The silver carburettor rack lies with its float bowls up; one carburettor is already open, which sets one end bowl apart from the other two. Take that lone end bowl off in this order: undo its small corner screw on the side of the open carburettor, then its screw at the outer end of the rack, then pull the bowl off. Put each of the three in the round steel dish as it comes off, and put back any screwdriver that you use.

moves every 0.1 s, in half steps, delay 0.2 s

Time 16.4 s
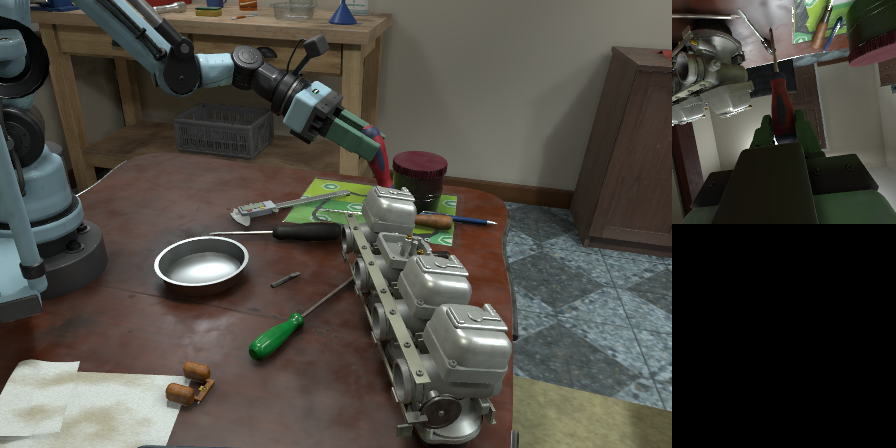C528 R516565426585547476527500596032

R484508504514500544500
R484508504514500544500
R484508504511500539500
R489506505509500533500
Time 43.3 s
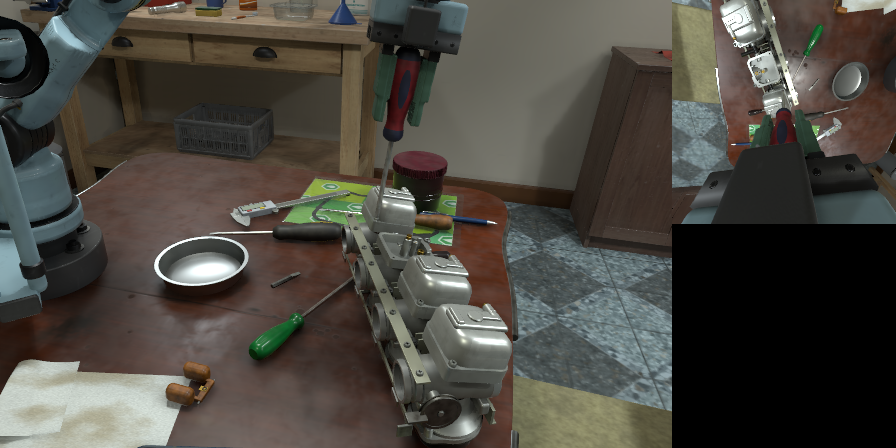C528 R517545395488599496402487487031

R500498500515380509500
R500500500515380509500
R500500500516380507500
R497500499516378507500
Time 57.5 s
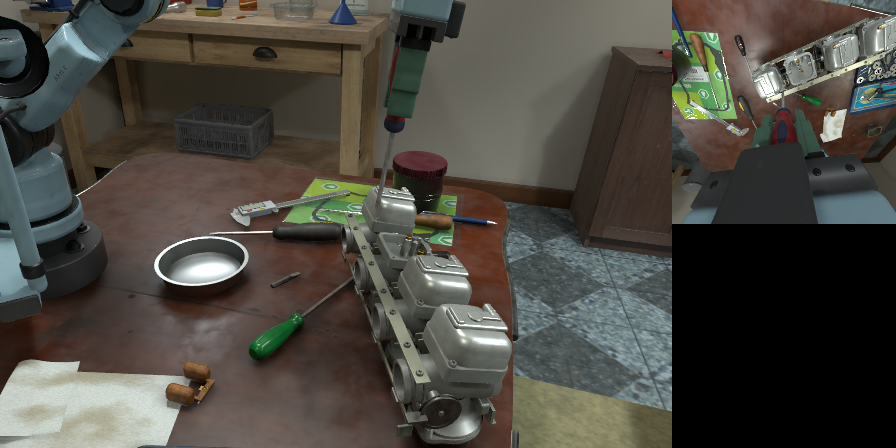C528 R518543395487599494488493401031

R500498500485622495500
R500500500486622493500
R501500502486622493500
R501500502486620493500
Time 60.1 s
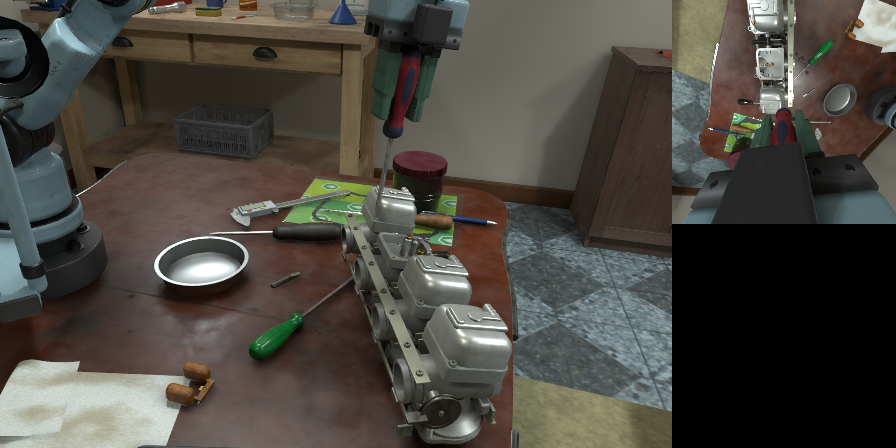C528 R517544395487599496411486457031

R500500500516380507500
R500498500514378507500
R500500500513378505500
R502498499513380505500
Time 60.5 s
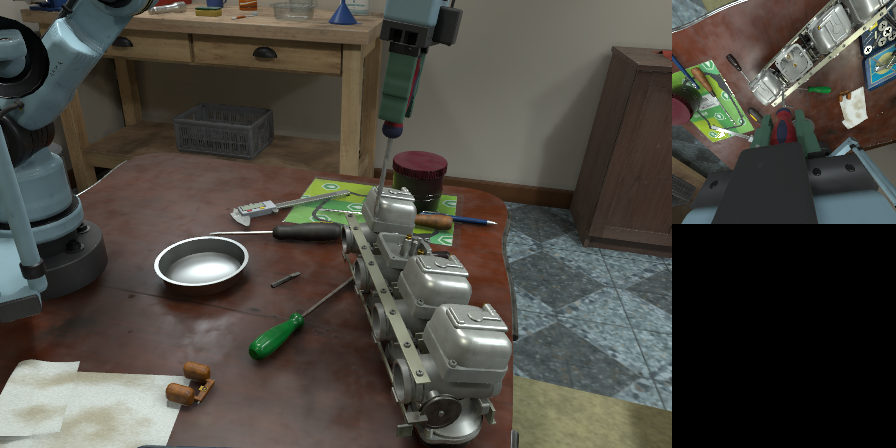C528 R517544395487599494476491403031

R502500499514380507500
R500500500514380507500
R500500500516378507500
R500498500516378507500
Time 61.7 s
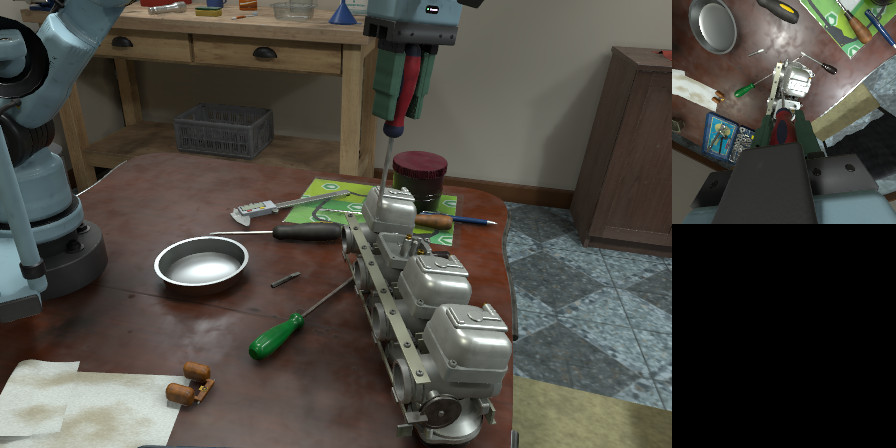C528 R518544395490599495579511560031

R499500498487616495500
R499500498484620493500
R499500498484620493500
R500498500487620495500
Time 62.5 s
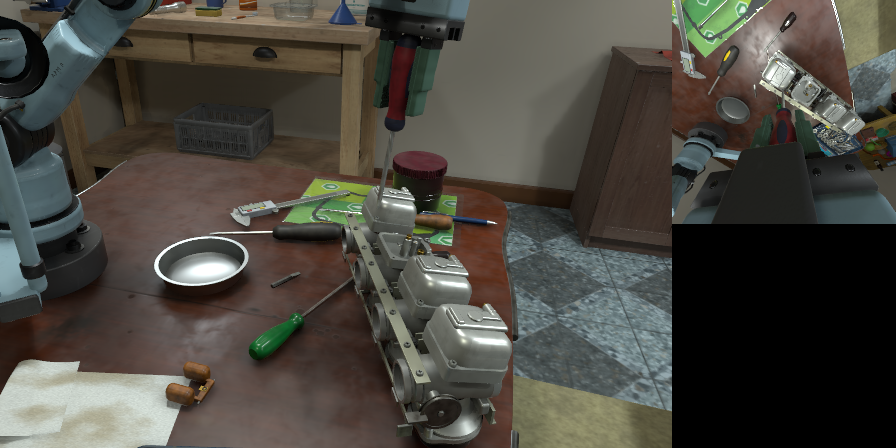C528 R518542395488599494575505434031

R500498500487622495500
R499500498487622495500
R500500500487622495500
R499500503484620493500
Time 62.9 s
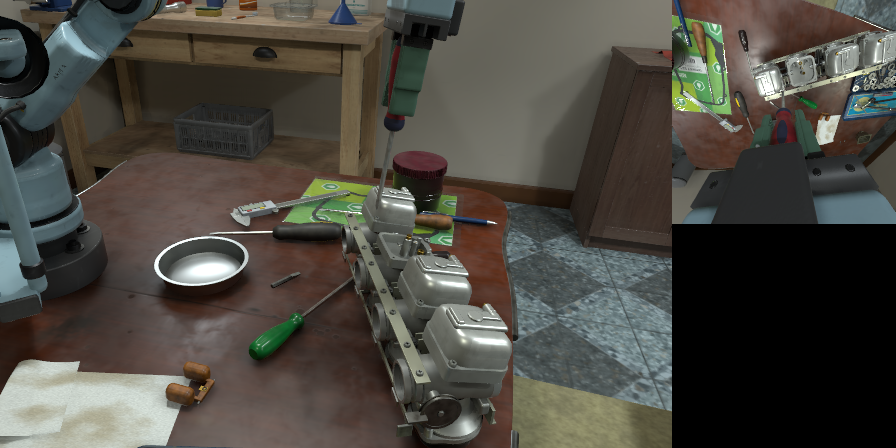C528 R518542395487599494499493400031

R498500501484622493500
R498500501486620493500
R500498500486622493500
R501498502486622493500
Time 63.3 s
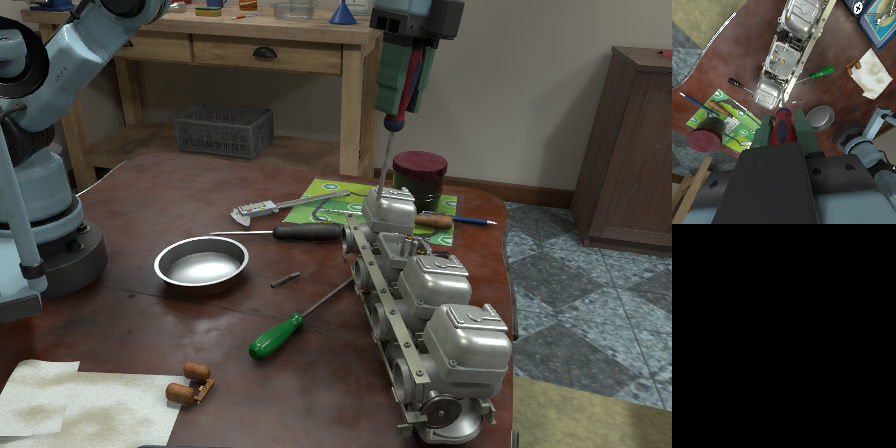C528 R517542395486599495424486437031

R501500502484622493500
R501500502484622493500
R500500500487620495500
R500500500487614495500
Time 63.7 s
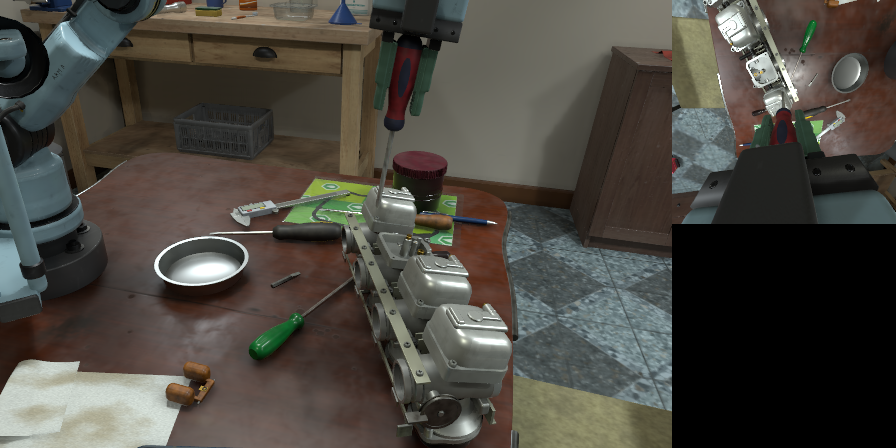C528 R517542395487599496402488519031

R500500500491574495500
hold
R500498500500506500500
hold
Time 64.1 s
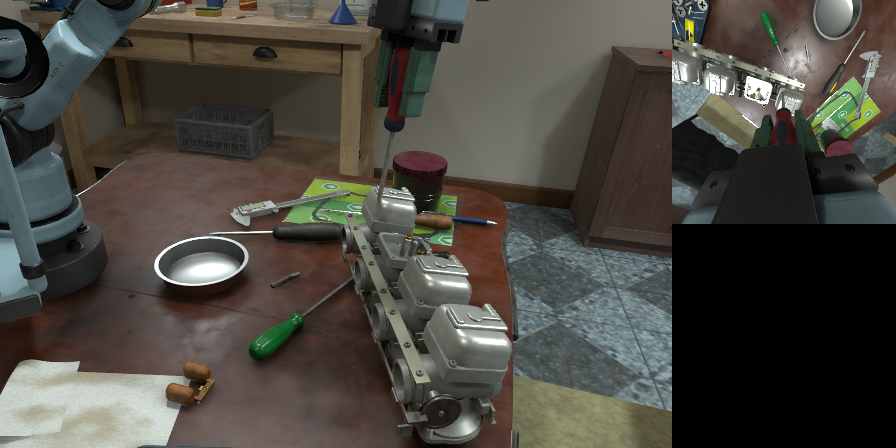C528 R517542395488599497440496580031

hold
hold
R500508500
R497514499500490500500
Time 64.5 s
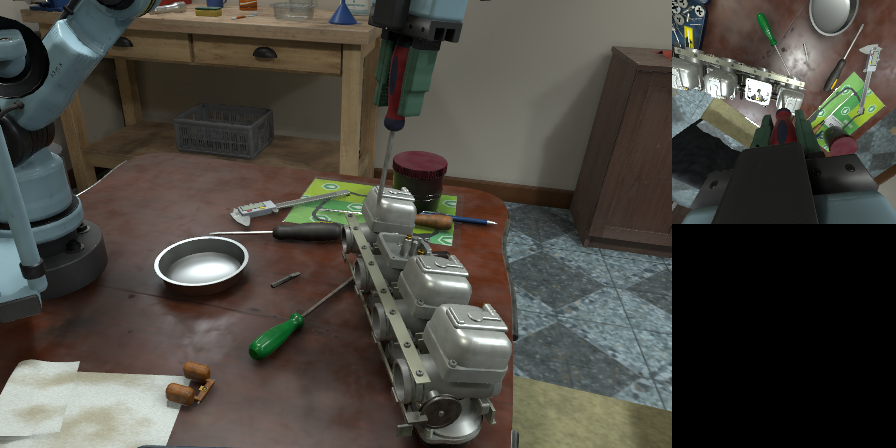C528 R517542395488599497442496581031

R497510499505452502500
R498504501510408504500
R500500500514384507500
R500498500514380507500
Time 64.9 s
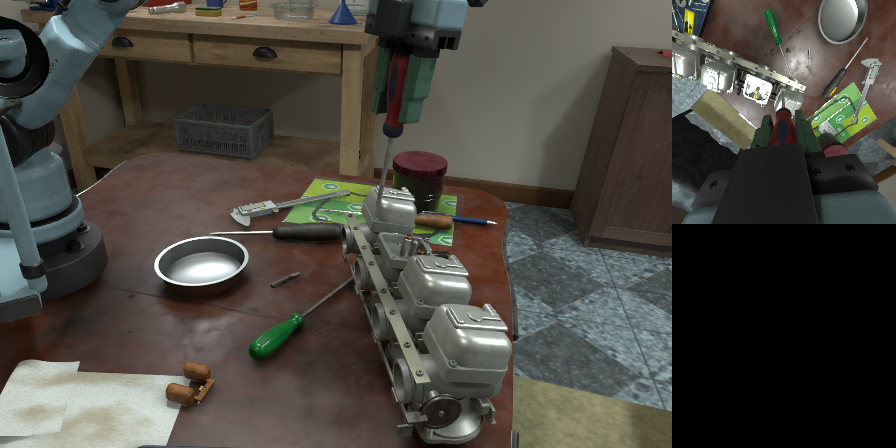C528 R517544395488599497426493566031

R499498498516380507500
R500500500516380507500
R500500500514378507500
R500498500513378505500
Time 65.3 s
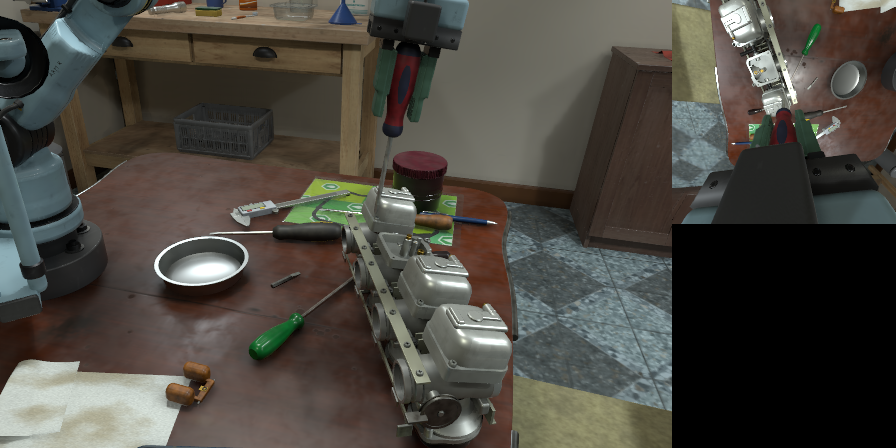C528 R517544395487599496402486488031

R499500498515380505500
R502500499516380507500
R502500499514380507500
R500498500514378507500
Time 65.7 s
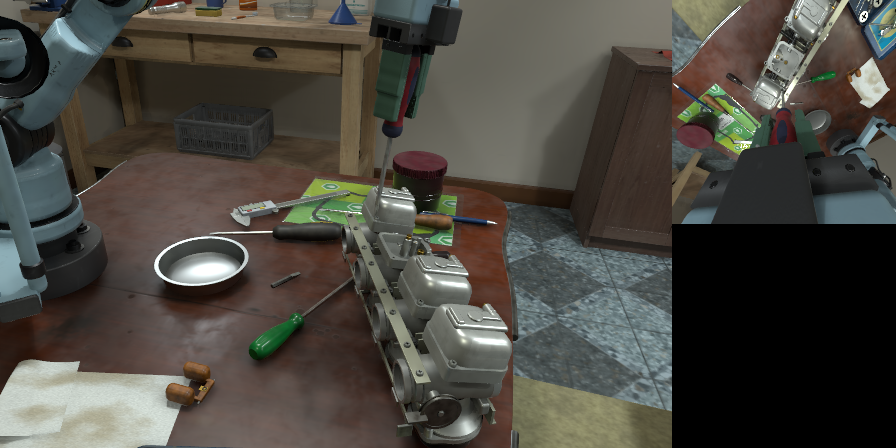C528 R517544395487599495446488416031

R500500500513380505500
R500498500516378507500
R500498500514378507500
R500498500514380507500
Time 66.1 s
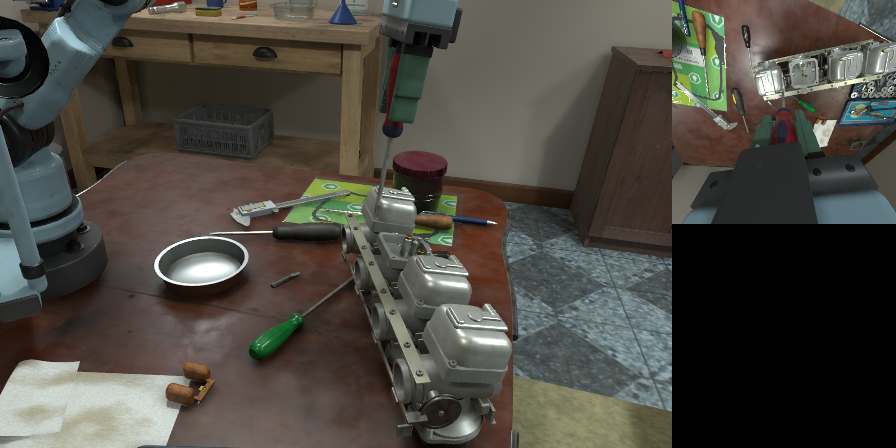C528 R517544395488599493529497404031

R500500500513380505500
R500500500515378505500
R500500500516378507500
R503500501514380507500
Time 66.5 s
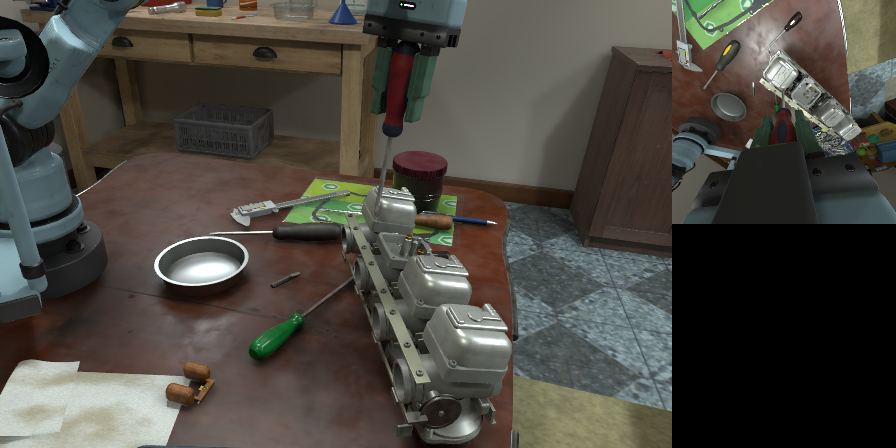C528 R517544395489599493591507460031

R501498502514378507500
R501498502513386505500
R502492499510426503500
R503486501503478501500
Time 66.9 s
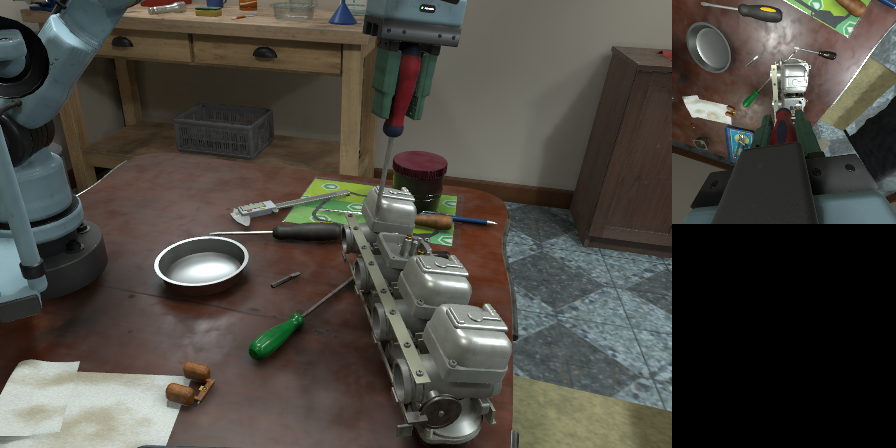C528 R517544395490599494589512543031

R502488499495542498500
R500496500490592496500
R500500500486616493500
R500500500486620493500
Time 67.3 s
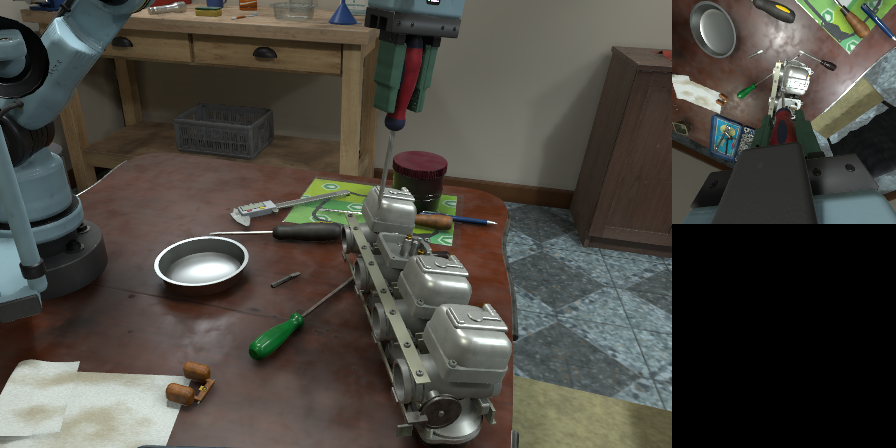C528 R518542395490599494589511544031

R500498500487620495500
R499498498487622495500
R499500498485622495500
R499500498484620493500
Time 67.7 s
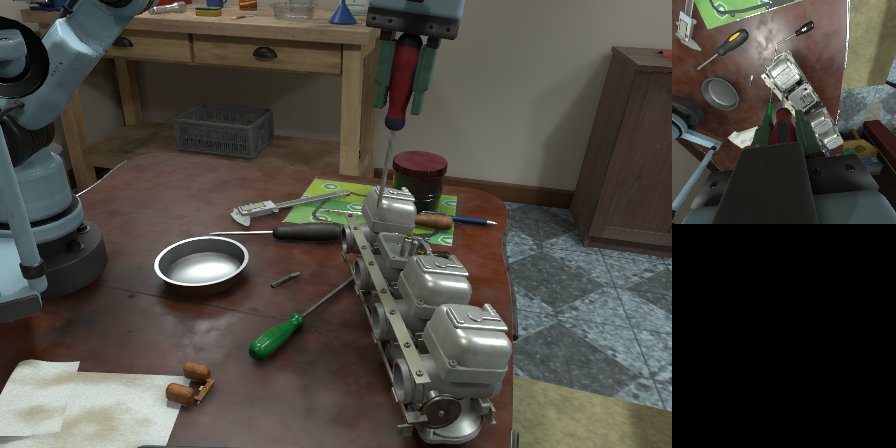C528 R518542395489599494592508462031

R498500501484620493500
R498500501486620493500
R498500501487622495500
R500498500487622495500
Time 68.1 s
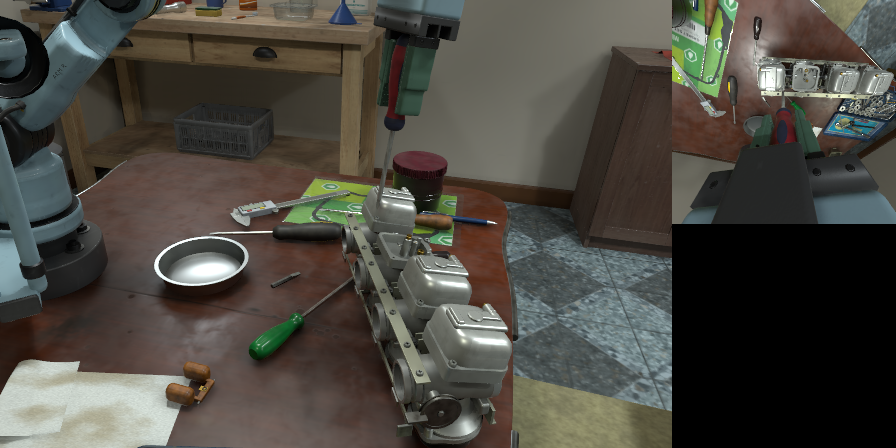C528 R518542395488599493531497405031

R500498500486622493500
R500500500486622493500
R500500500486620493500
R498500501485622495500
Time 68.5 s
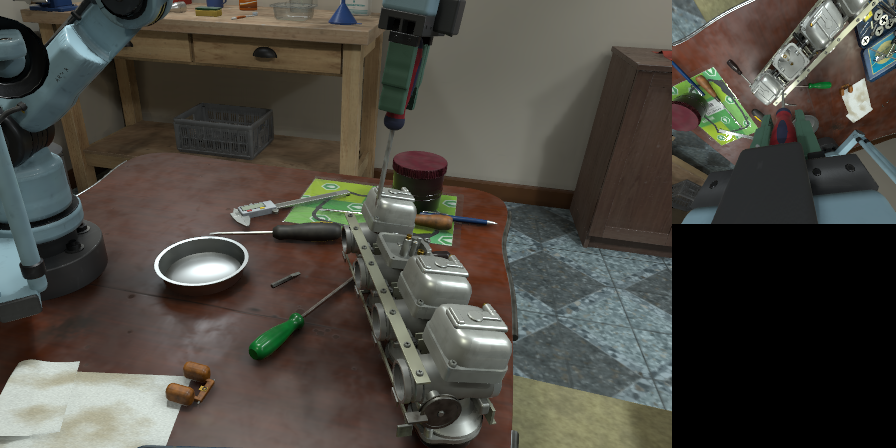C528 R517542395487599495448488415031

R499498503484622493500
R501500502486620493500
R501500502486620493500
R500500500487622495500
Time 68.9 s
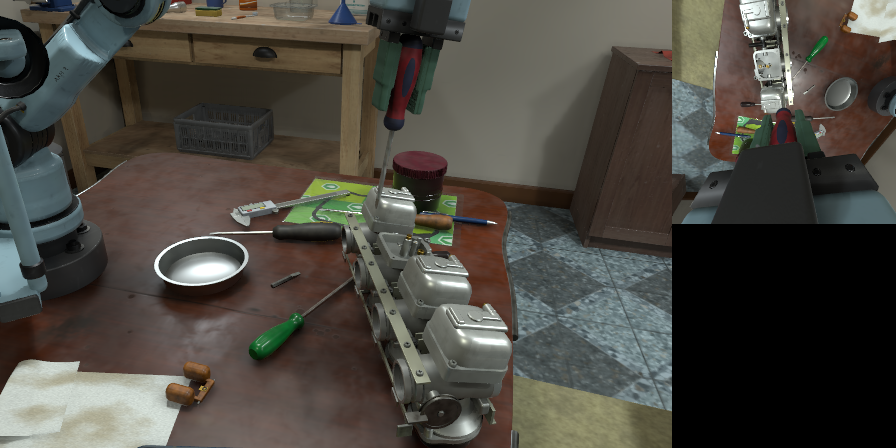C528 R517542395487599496402486486031

R500500500484622493500
R500500500487612495500
R501498502491574495500
R500498500497530499500
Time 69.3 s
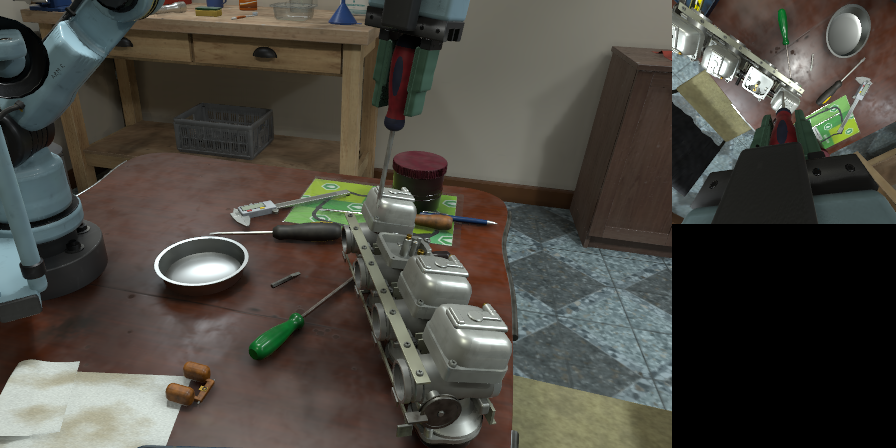C528 R517542395488599497425493566031

hold
hold
hold
R500506500
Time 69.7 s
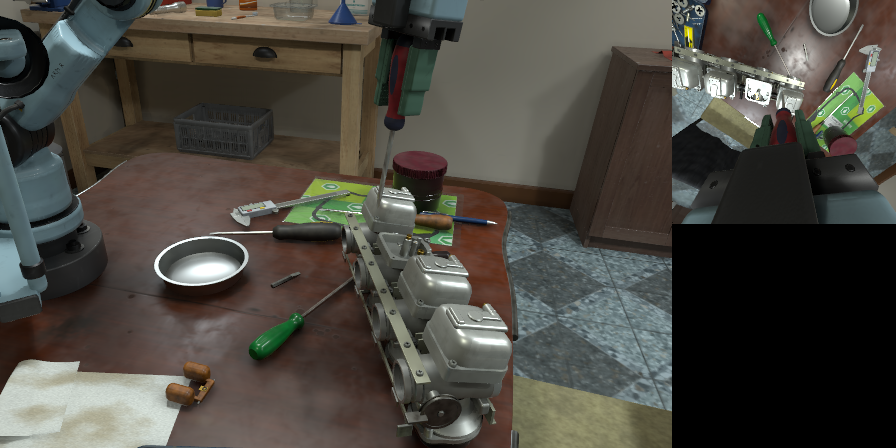C528 R517542396488599497442495581031

R497514499500492500500
R497512499505452502500
R498504501510408504500
R500498500513384505500
R500498500514380507500
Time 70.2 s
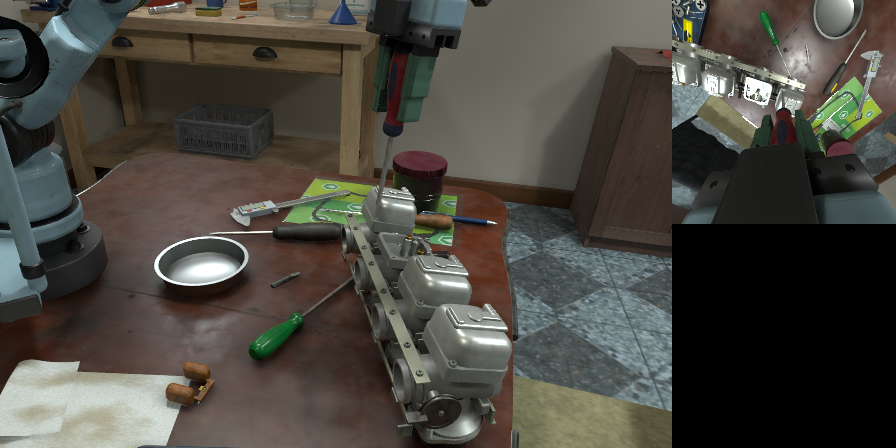C528 R517544395488599497432494573031

R499498498514380507500
R499500498514380507500
R500500500516380507500
R500500500516380507500
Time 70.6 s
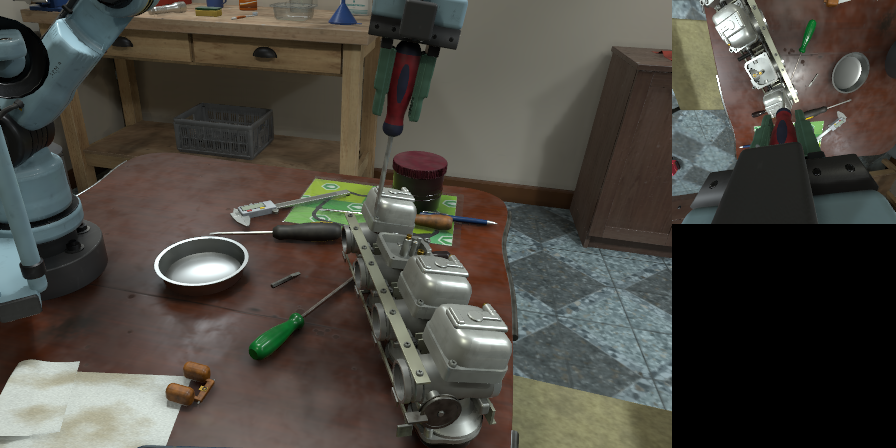C528 R517544395487599496401487498031

R500498500516378507500
R500500500513378505500
R500500500513380505500
R502500499514378507500
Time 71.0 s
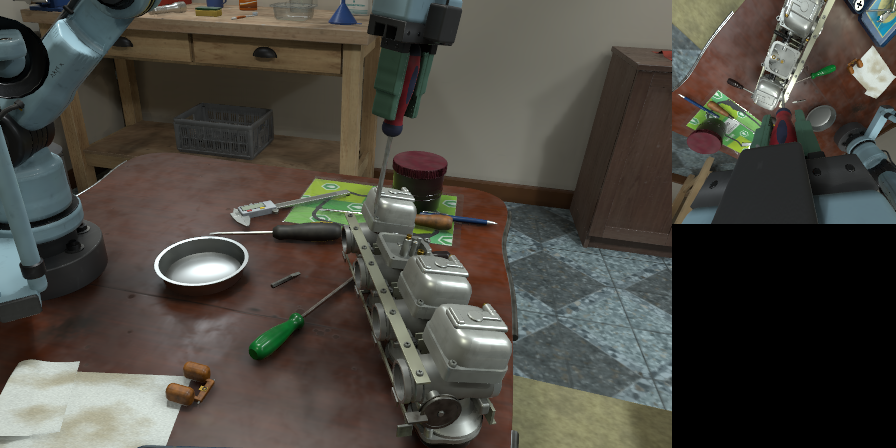C528 R517544395486599495438487423031

R502498499514380507500
R500498500516380507500
R500500500516378507500
R500500500514378507500
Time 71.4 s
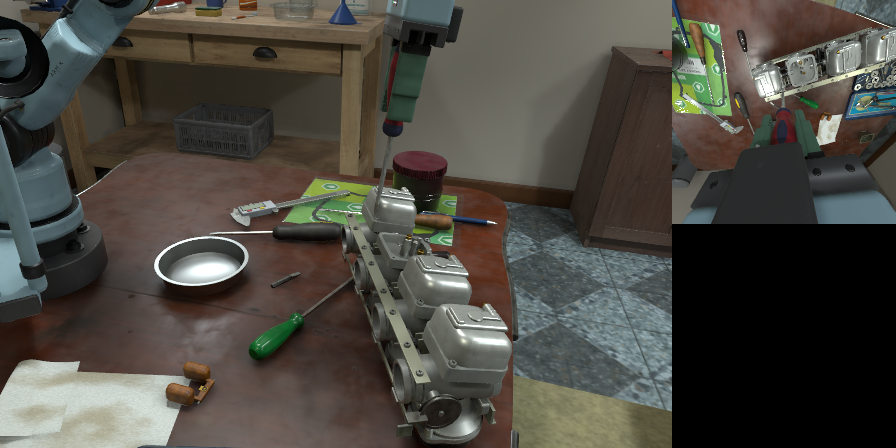C528 R517544395487599493518496402031

R500500500513380505500
R500498500515380505500
R500498500516378507500
R501498502514378507500
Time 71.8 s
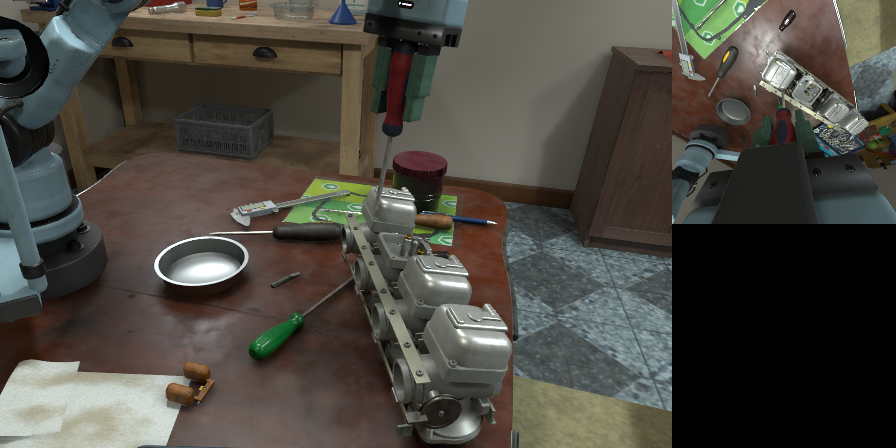C528 R517544395489599493586506450031

R501500502513378505500
R501498502513386505500
R502492499510426504500
R502486499503478501500
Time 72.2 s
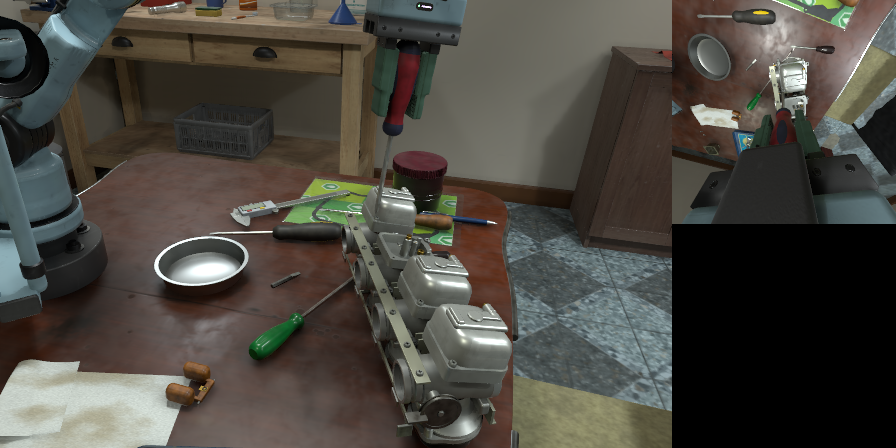C528 R517544395490599494593512534031

R502488499495542498500
R503496501490592496500
R500500500487616495500
R500500500486620493500
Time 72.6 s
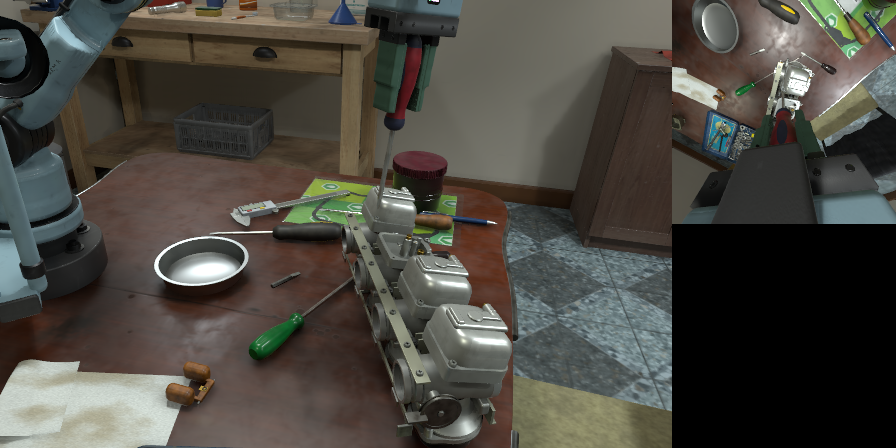C528 R518542395490599494584511552031

R499500498484622493500
R499500498485620495500
R500498500487620495500
R500498500486622493500
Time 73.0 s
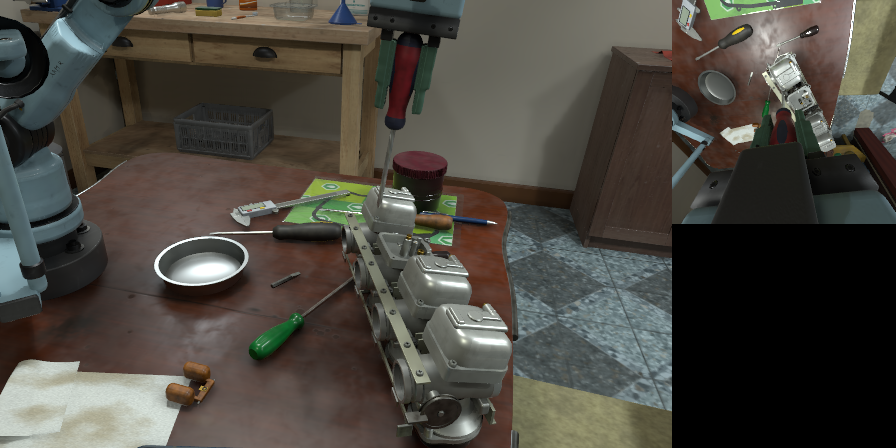C528 R518542395489599493595508471031

R497500499484622493500
R497500499485620495500
R498500501487622495500
R500500500486622493500
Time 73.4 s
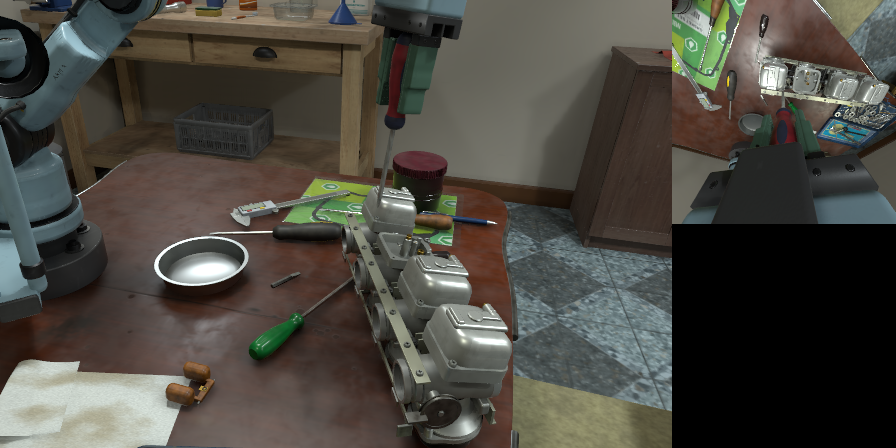C528 R518542395488599493541499409031

R500500500486622493500
R500498500486620493500
R498498501487620495500
R499500503485620495500
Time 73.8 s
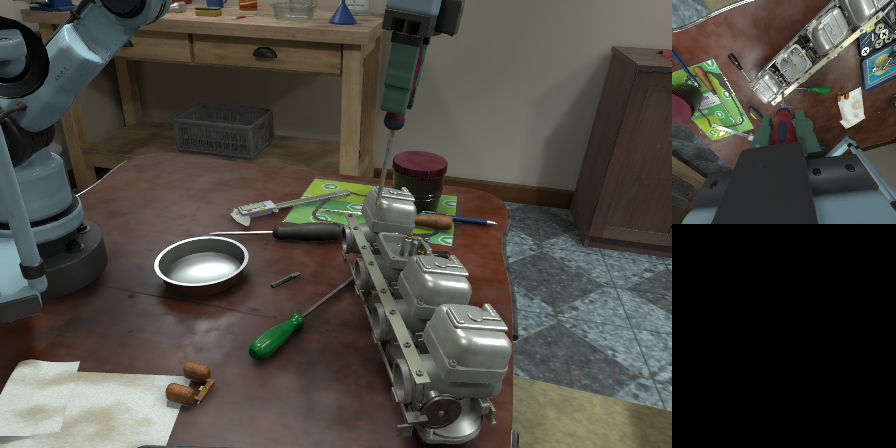C528 R518542395487599494457489410031

R501500502484620493500
R501500502484620493500
R500500500486622493500
R500498500486624493500
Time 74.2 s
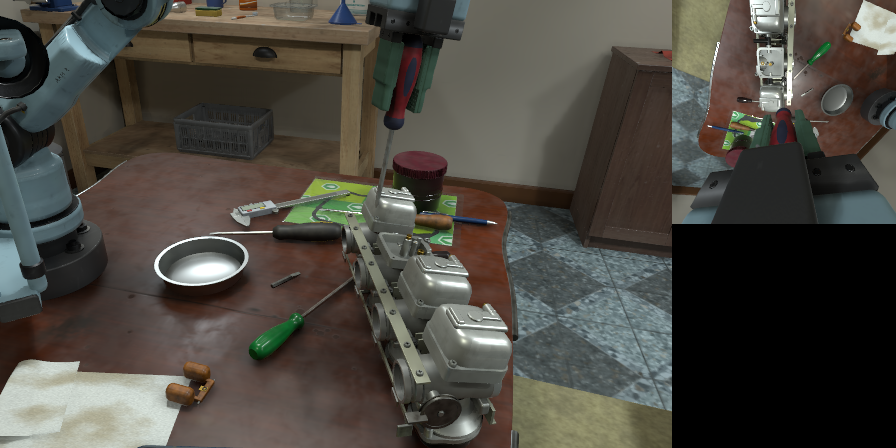C528 R517542395486599496404486475031

R500498500486622493500
R501500502487614495500
R500500500492574497500
R500500500496530500500
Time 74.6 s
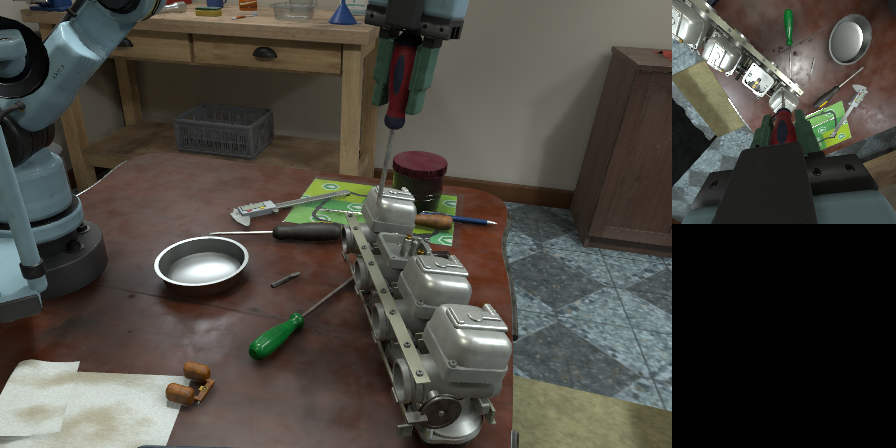C528 R517542396488599497419492558031

hold
hold
hold
R500506500
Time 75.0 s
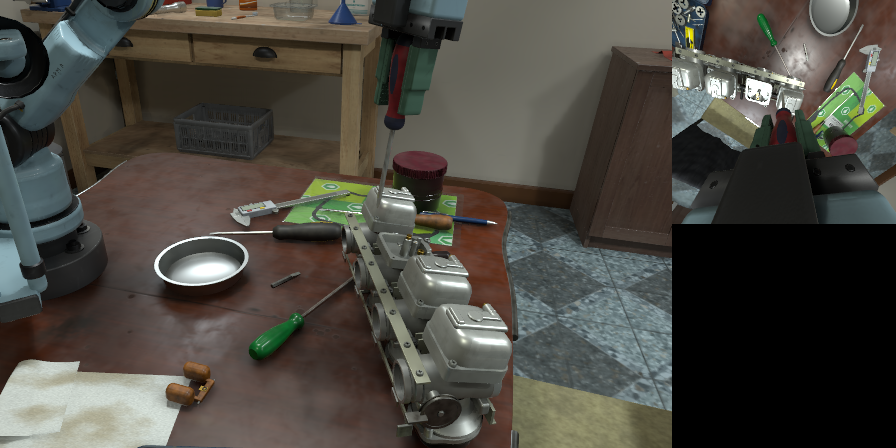C528 R517542396488599497442496581031

R497512499502492499500
R497510499505452502500
R498504501510408504500
R500500500513384505500
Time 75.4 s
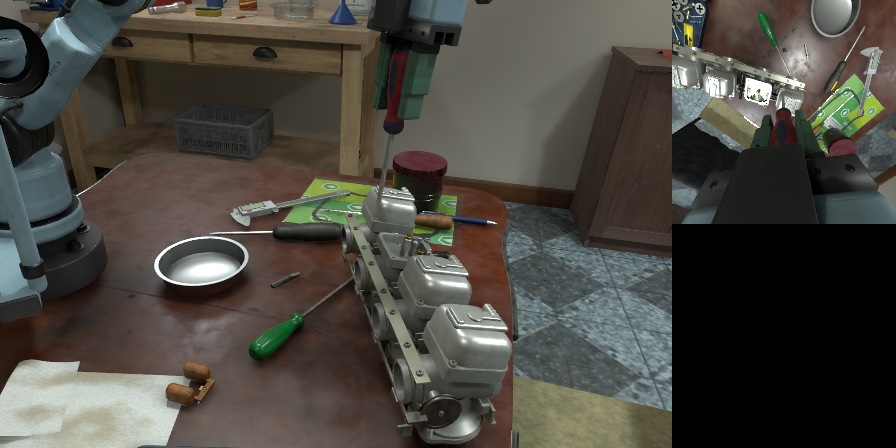C528 R517543395488599497438495578031

R500498500516380507500
R499498498514380507500
R499500498514380507500
R500500500514378507500
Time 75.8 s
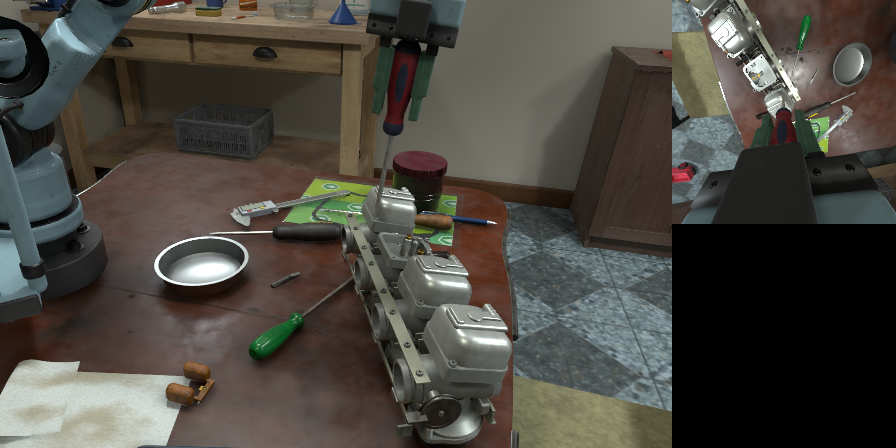C528 R517543395487599496401487509031

R500500500516378507500
R500498500516378507500
R500498500516378507500
R500500500513380505500
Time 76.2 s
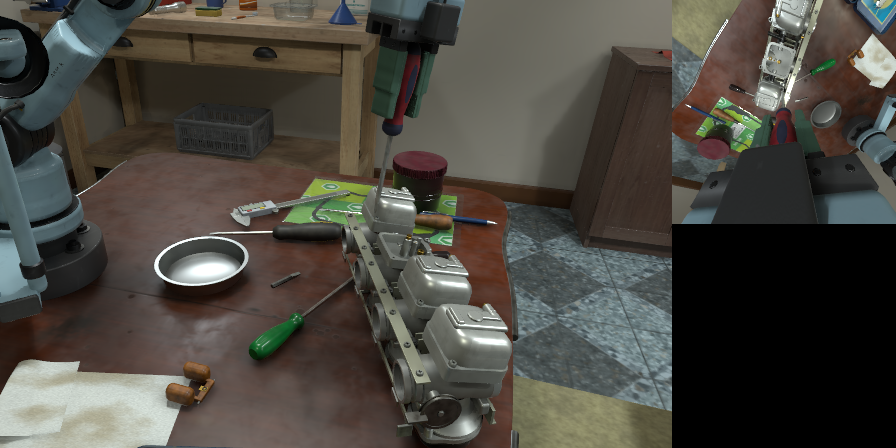C528 R517544395486599495430487430031

R502500499513380505500
R502500499514380507500
R500498500514378507500
R500498500516378507500
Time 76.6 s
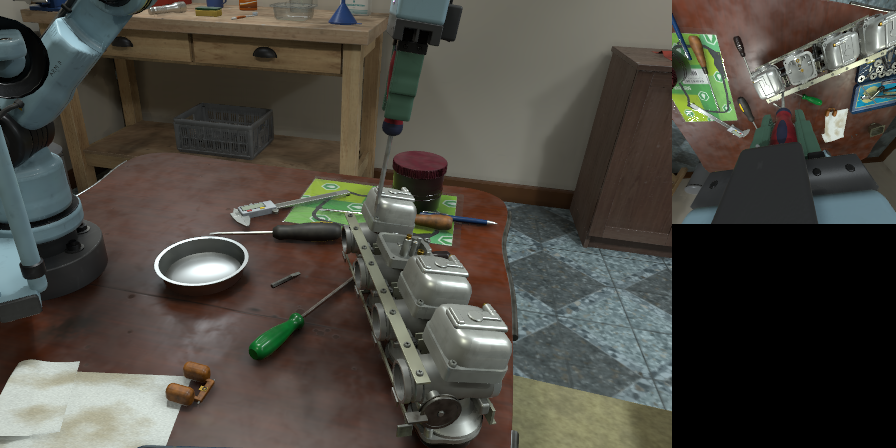C528 R517543395487599493507494400031

R500500500516378507500
R500500500514378507500
R500500500513380505500
R501498502513380505500
